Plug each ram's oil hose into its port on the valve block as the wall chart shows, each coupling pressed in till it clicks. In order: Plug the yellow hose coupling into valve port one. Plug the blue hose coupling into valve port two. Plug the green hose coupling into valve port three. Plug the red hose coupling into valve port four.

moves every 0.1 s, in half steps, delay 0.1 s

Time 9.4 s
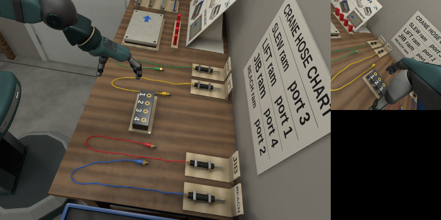C555 R480621363500600501599500510096t515488623i521606624m504606625e365554347

hold
Rm500498500
Ri498500500m500481499
Ri496500500m500456485
Ri495500500m501444462
Rm502458456
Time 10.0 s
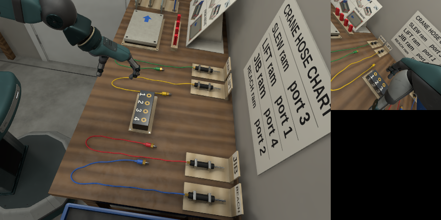C555 R480621363500600501599500510087t515488623i518605624m504574618e365554347

Ri498500500m502481468
hold
Rm501498493
Rt500501500i499499500m500500495
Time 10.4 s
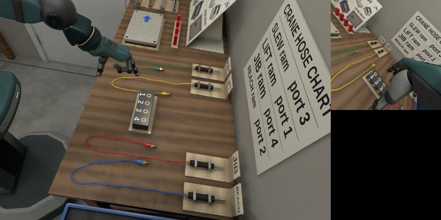C555 R480621363500600501599500510072t515488623i516605624m506544579e365554347

R512506505495492499500t500511501i499489501
R533516513487480498500t500514501
R546522519484474496500t500514499i500485496
R550522521481470495500t500512493i500487489
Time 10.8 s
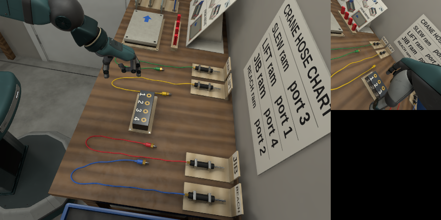C555 R485624365501600494598500520055t515499624i515595625m506544574e369555347

R547522521481470495500t500513486i501486483
R549524520481472495500t500511485i501489487
R549524520481472495500t501511488i502490493
R547524521481472495500t501512494i501490498
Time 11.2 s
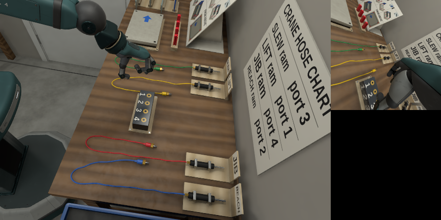C555 R496629368507598481591502541030t516515610i516577609m506544574e380557349

R547524521482472492500t501508498i501494500
R547522521482472492500t500503499i500495500
R547522521480472493500i500498500
R549524520480470493500
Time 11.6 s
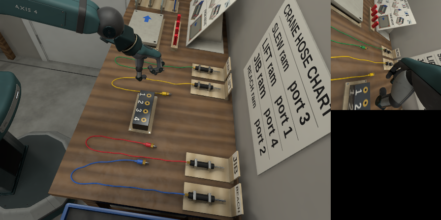C555 R507633372516594470580505559018t516524606i517568608m506544574e391562352

R549526520480472493500t501503500
R546528519481472495500t501500500i500498499
R541536518483474494500t501503499i501495498m500500498
R534548515482476492500t500501500i500498500m500500499
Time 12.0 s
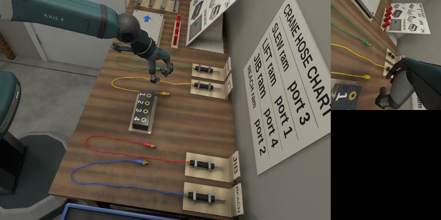C555 R518639376527588460566513574016t517524606i517567607m506544574e401568355

R525554511484478493500t500505499i501496499m500500498
R513560506488484495500t500501501i500503501m500500501
R504562502491488496500
R501562502493490497500i499503501
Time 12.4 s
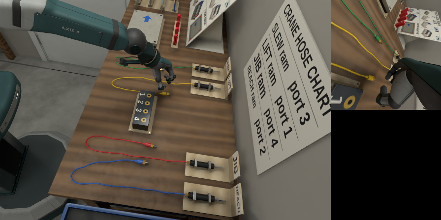C555 R522651378537582456555519581012t517527606i518565607m506544573e408573357

R498548501495492499500
R498520501
hold
hold
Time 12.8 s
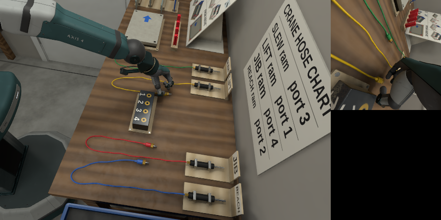C555 R522659378540580455552521583014t517527607i517567608m506544574e410575358

R500502500
R499512498
R496522498
R497520499
R498512501
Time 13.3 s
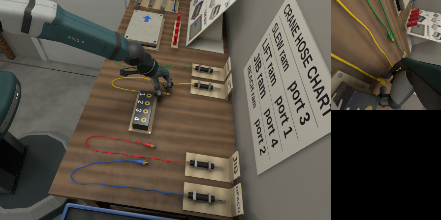C555 R522662378539580455552521583014t517527607i517567608m506544574e411575358

hold
R500502500
Rt501505500i501495500
hold
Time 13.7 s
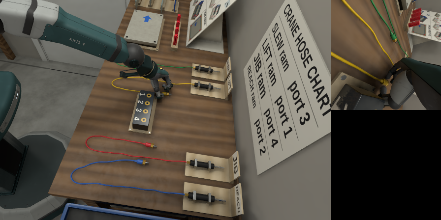C555 R522663378539580455552521583014t517527607i517567608m506544574e411576358

Rt500505500i500495500
Ri501495500
Ri501495500
Rt500497500i501495500
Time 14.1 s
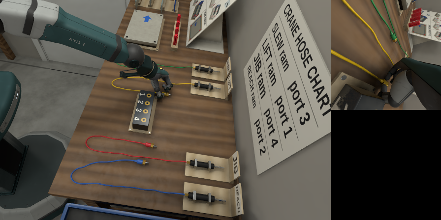C555 R522663378539580455552521583006t518532607i518562608m506544574e411576358

Rt500499499i500499499
Rt500503497i500497497m500500498
Rt501509496i501493496m500500497
Rt501509497i501492497m500500497
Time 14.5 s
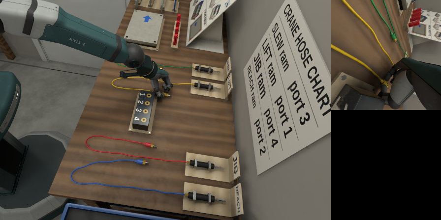C555 R522663378539580455552521583005t517531606i519558607m506544574e411576358

R502498499501500497500t501506498i501494498m500500497
R508496502503500489500i501493497m500500497
R515492505505500481500t500507497m500500497
R515494505505500474500t500508496i501492496m500500497
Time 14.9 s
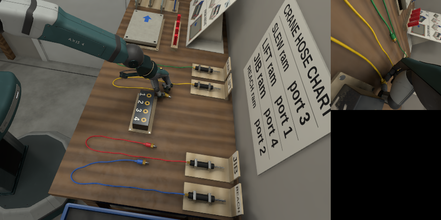C555 R523663378542579456552518583002t518533606i518557608m506544570e411575358

R512500505506500471500t500506497i501494497
R507506503505500474500t500501499i500499499m500500501
R504512502504500479500t501498500i500502500
R503516501502500487500t501495502i499504501
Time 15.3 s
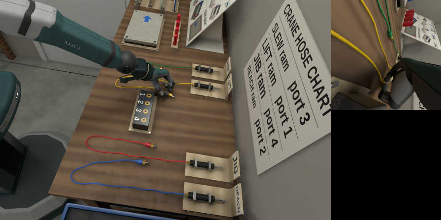C555 R526662379557571459554504584001t517534606i519556607m506544567e409574358

R503516501
R502512499t501497500i500503500
R501508497
R503508498
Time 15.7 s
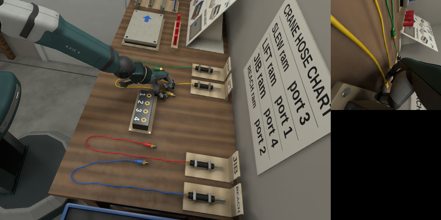C555 R527664379561568460554500584007t517530607i518560608m506544569e410575358

hold
Rt500504501i500496501m500500506
hold
Rt500504501
